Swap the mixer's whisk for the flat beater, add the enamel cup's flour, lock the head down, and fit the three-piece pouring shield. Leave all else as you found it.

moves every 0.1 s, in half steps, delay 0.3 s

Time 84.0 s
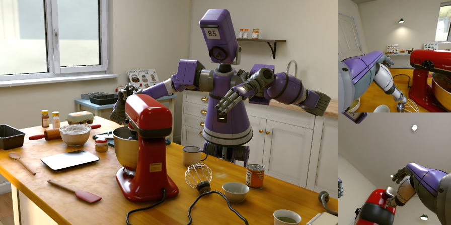C514 R461570607541490409496401509057t515511624i524583626m506583625r490540566e456594716 L547569554438578493532534588096t515512623i521395625m504394626r488393622e654570598

hold
hold
hold
hold
hold
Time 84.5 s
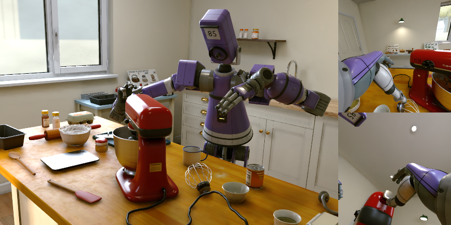C514 R460569610541489409495401510057t515511624i524583626m506583625r490540566e455590719 L548570554438578493532534588096t515512623i521395625m504394626r488393622e654570597

hold
hold
hold
R500482497
R501468492
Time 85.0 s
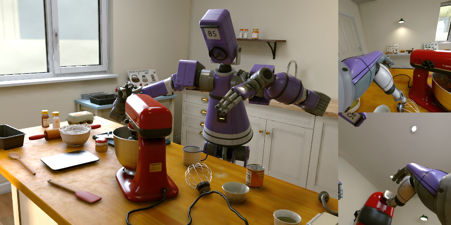C514 R460569610541489409496401510057t515511624i524583626m506583625r490540566e455590719 L548570554438578493532534588096t515512623i521395625m504394626r488393622e653570597

R503470488
R505482486
R504492485
R505498484
R507500482
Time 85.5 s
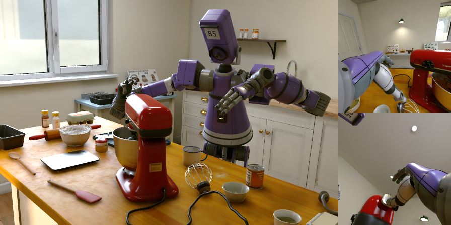C514 R461564608541489409496401510057t515511624i524583626m506583625r490540566e455589718 L548570554438578493532534588096t515512623i521395625m504394626r488393622e653570597

R505500484
R503500490
hold
hold
R504500492t499501500
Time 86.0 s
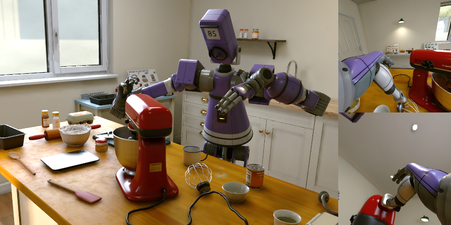C514 R462564605541490409496401509058t516510624i524583626m506583625r490540566e455591715 L547569555438578493532534588096t515512623i521395625m504394626r488393622e653570597

hold
hold
Rt498501501
hold
hold
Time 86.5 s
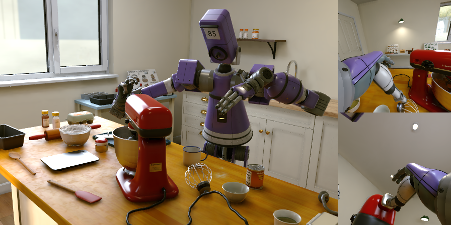C514 R462564605541490409496400509057t516510624i524583626m506583625r490540566e455591715 L547569555438578493532534588096t515512623i521395625m504394626r488393622e653570597

hold
hold
hold
hold
Rt498501500
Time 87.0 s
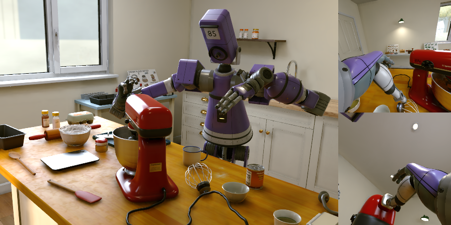C514 R462564605541491409496400509057t515510625i524583626m506583625r490540566e455591715 L547569555438578493532534588096t515512623i521395625m504394626r488393622e653570597

hold
hold
Rt498502499
hold
hold
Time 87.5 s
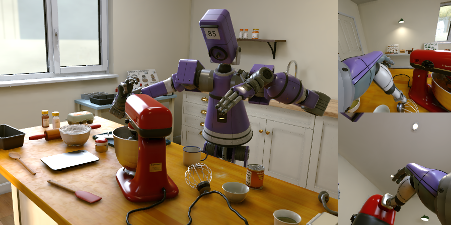C514 R462564605541491409496400508057t515510625i524583626m506583625r490540566e455591715 L547569555438578493532534588096t515512623i521395625m504394626r488393622e653570597

hold
hold
Rt497502500
hold
Rt497502501
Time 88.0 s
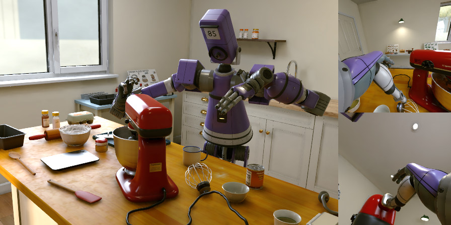C514 R462564604541491409496400508057t515511624i524583626m506583625r490540566e455591715 L547569555438578493532534588096t515512623i521395625m504394626r488393622e653570597

hold
hold
hold
hold
hold
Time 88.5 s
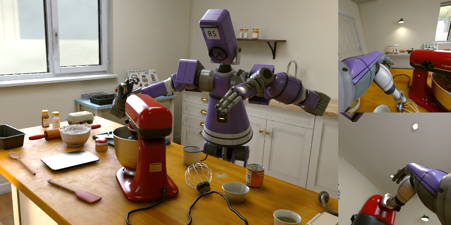C514 R462564605541491409496400508057t515510625i524583626m506583625r490540566e455591715 L547569555438578493532534588096t515512623i521395625m504394626r488393622e653570597

hold
hold
hold
hold
hold
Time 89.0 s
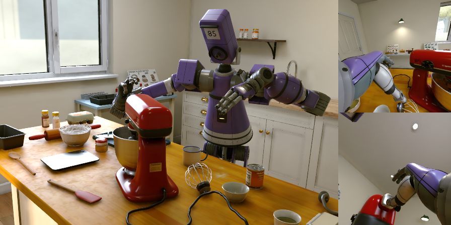C514 R462564605541491409496400508057t515511625i524583626m506583625r490540566e455591715 L547569555438578493532534588096t515512623i521395625m504394626r488393622e653570597

Rt497502499
hold
hold
hold
hold
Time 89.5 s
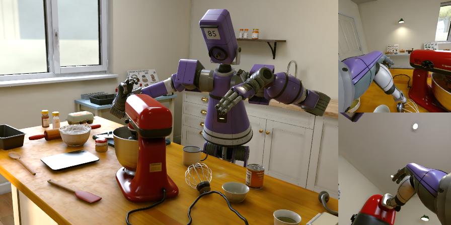C514 R462564605541491409496400508057t515511624i524583626m506583625r490540566e455591715 L547569555438578493532534588096t515512623i521395625m504394626r488393622e653570597

hold
Rt498502501
R500500493
R484502505
R462504516500500500500t498504500i500498500m500498500
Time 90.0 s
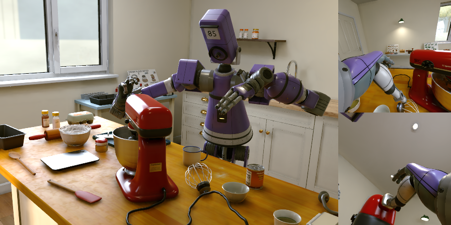C514 R462564605541491409496400508057t515510624i524583626m506583625r490540566e455591715 L547569555438578493532534588096t515512623i521395625m504394626r488393622e653570597

R442512508512498499500t501503500
R432520488523494498500t502509499i499495499m500495499r500500498
R435526463532492499500t501502500i500497500m500496500r499500500
R446528448536490498500t501505500i500497500
R468526437537490500500t500498500m500500501r500500501
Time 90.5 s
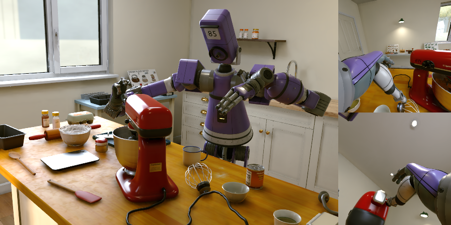C514 R453566606542496410495400503052t514514625i524581626m506581625r490540566e454588716 L548569554438578493532534588096t515512623i521395625m504394626r488393622e654570597

R486522431539490499500t500502500m500499500
R504518425536492498500t500499500i500499500m500498500
R515516422533494501500m500498500
R519514419524496502500
R521512420516498501500
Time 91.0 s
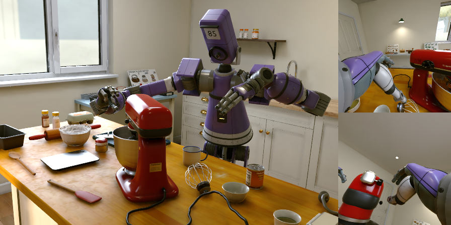C514 R444573591551524417496405470044t515518624i524577625m506578625r490540566e452585702 L547570554438578493532534588096t515512623i521395625m504394626r488393622e653570597

R522510419
R520506423
R515504447
hold
hold
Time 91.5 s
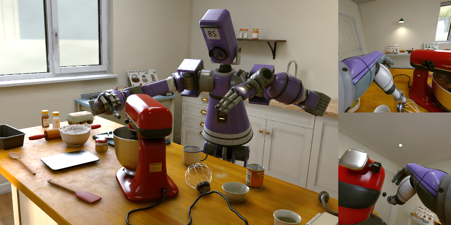C514 R449577570554536424497410456044t515518624i524577625m506576625r490540566e455582682 L547570554438578493532534588096t515512623i521395625m504394626r488393622e653570597

hold
hold
hold
hold
R500500500
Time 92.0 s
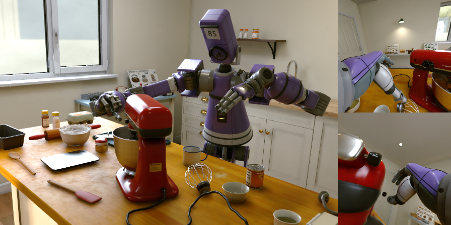C514 R451577565554536424498410456044t515518624i524577625m506576625r490540566e457582675 L547569555438578493532534588096t515512623i521395625m504394626r488393622e653570597

hold
hold
hold
hold
hold
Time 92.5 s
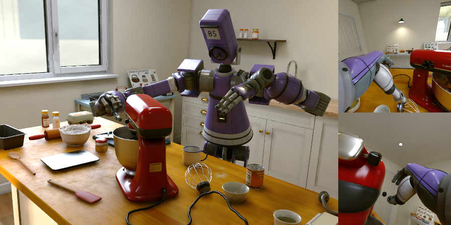C514 R451577565554536424497410456044t515518624i524577625m506576625r490540566e457582675 L548570554438578493532534588096t515512623i521395625m504394626r488393622e653570597

hold
hold
hold
hold
hold
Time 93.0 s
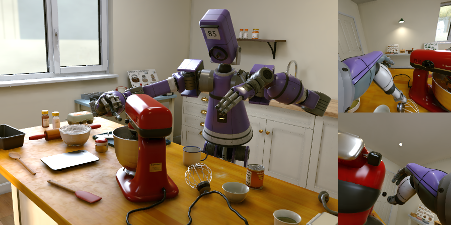C514 R451577565554536424497410456044t515518624i524577625m506576625r490540566e457582675 L548570554438578493532534588096t515512623i521395625m504394626r488393622e654570597

hold
hold
hold
hold
hold
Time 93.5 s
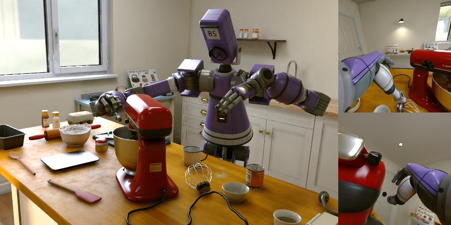C514 R451577565554536424497410456044t515518624i524577625m506576625r490540566e457582675 L548570554438578493532534588096t515512623i521395625m504394626r488393622e653570597

hold
hold
hold
hold
hold
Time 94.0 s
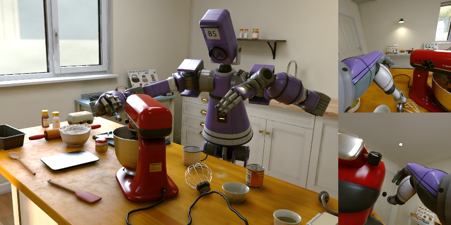C514 R451577565554536424497410456044t515518624i524577625m506576625r490540566e457582675 L548570554438578493532534588096t515512623i521395625m504394626r488393622e653570597

hold
hold
hold
hold
hold
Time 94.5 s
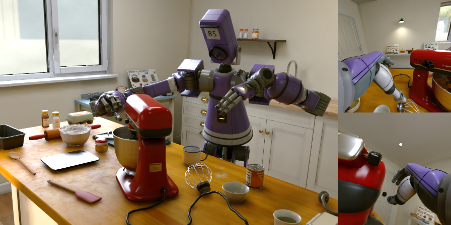C514 R451577565554536424497410456044t515518624i524577625m506576625r490540566e457582675 L548570554438578493532534588096t515512623i521395625m504394626r488393622e653570597

hold
hold
hold
hold
hold
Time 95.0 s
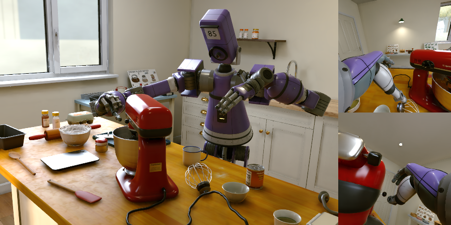C514 R451577565554536424497410456044t515518624i524577625m506576625r490540566e457582675 L548570554438578493532534588096t515512623i521395625m504394626r488393622e653570597

hold
hold
hold
hold
hold
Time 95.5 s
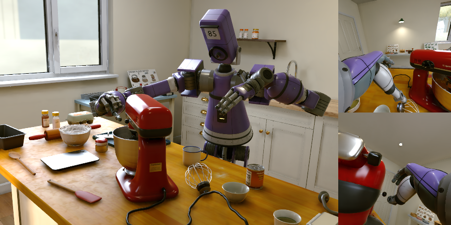C514 R451577565554536424497410456044t515518624i524577625m506576625r490540566e457582675 L548570554438578493532534588096t515512623i521395625m504394626r488393622e653570597

R513508483i500499500m500499500
R526516468m500499500
R534520462t500505500i500497500m500498500r500500499
R533518463t500501500i500499500m500499500r500500501
R525516469
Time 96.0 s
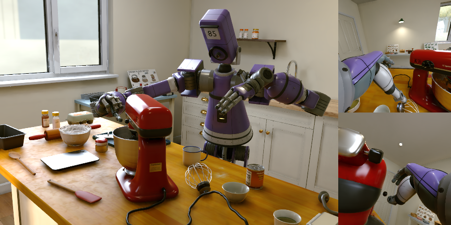C514 R453578563554536424497410456043t515518624i524576625m506576625r490540566e457582674 L547569555438578493532534588096t515512623i521395625m504394626r488393622e653570597

R518512474m500501500r500500501
R509506486
R504502495
hold
Rt500503500i500497500m500497500
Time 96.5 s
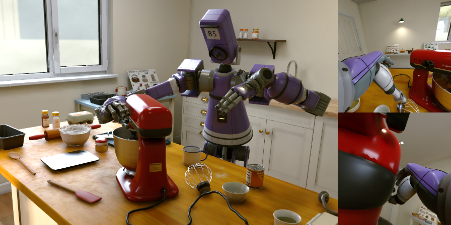C514 R459582555554536424497410456041t515519624i524575625m506575625r490540567e462585667 L548570554438578493532534588096t515512623i521395625m504394626r488393622e653570597

Rt500505500i500495500m500495500
Ri500495500
Rt500505500i500495500m500495500
Rt500504500i500495500m500495500
Rt500504500i500495500m500495500
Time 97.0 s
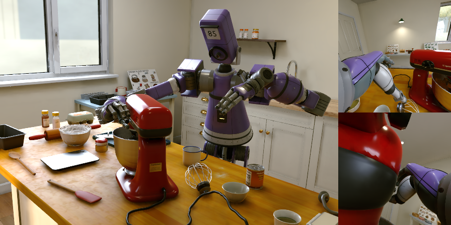C514 R459583555554536424497410456035t515522624i524572625m506572625r490540567e462585667 L547570554438578493532534588096t515512623i521395625m504394626r488393622e653570597

Rt500504500i500494500m500495500
Rt500505500i500494500m500495500
Rt500505500i500494500m500495500
Rt500505500i500494500m500495500
Rt500505500i500494500m500495500
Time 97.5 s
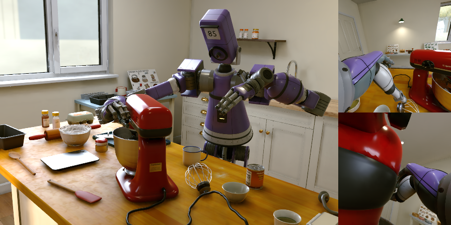C514 R459583555554536424497410456021t515528625i524564626m506565625r490540567e462585667 L548570554438578493532534588096t515512623i521395625m504394626r488393622e653570597

Rt500500499i500499500m500495500
Rm500495500
Rt500507498i499495498m500498499r500500499
Rt501515496i498490497m500497497r500500497
Rt502519495i498489497m500496497
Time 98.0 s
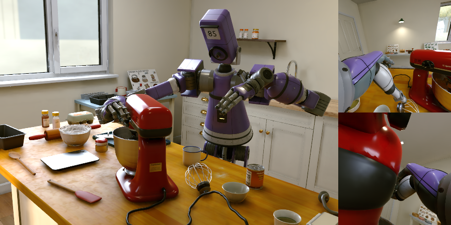C514 R459583555554536424497410456013t515531625i524559626m506558626r490540567e462585667 L547570554438578493532534588096t515512623i521395625m504394626r488393622e653570597

Rt502517495m500495497r500500497
Ri498489496r500500497
Rr500500497
Rr500500497
R500498503
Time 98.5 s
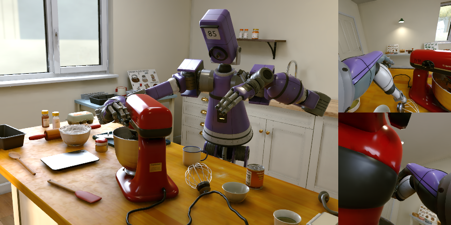C514 R459583555554536424497410456009t515533624i524558626m507557625r490540563e462585667 L547570554438578493532534588096t515512623i521395625m504394626r488393622e653570597

Rr500501497
Rt502517495i497489496m499495498
Rt503519494i497488496m499494498r500501497
Rr500501498
hold
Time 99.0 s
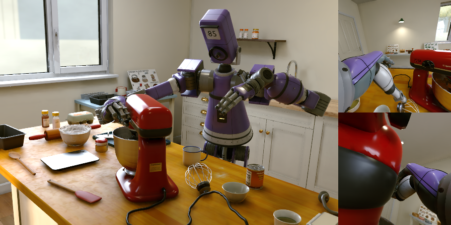C514 R459583555554536424497410456009t515533624i525558626m507557624r490541559e462585667 L547570554438578493532534588096t515512623i521395625m504394626r488393622e653570597

Ri497487495r500501499
R500498503
R499498506
R497498512t503520493
R494498522t504522492i497486494m500494497
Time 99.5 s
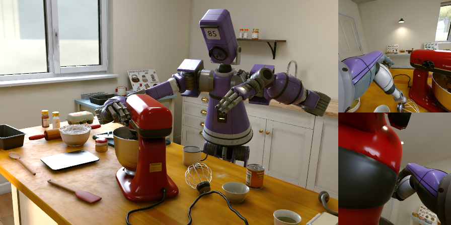C514 R459583555554536424497410456008t515533624i524558626m506555625r490543556e462585667 L547570554438578493532534588096t515512623i521395625m504394626r488393622e653570597

R491498529
R491498529
R493498528m500495497
R491498529
R493498525
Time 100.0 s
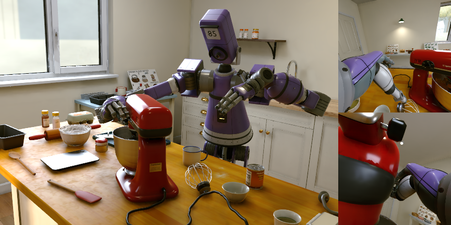C514 R458583559553536424497410456008t515533624i525558626m506555624r490543556e460585671 L547570554438578493532534588096t515512623i521395625m504394626r488393622e653570597

hold
hold
R499496508
hold
hold
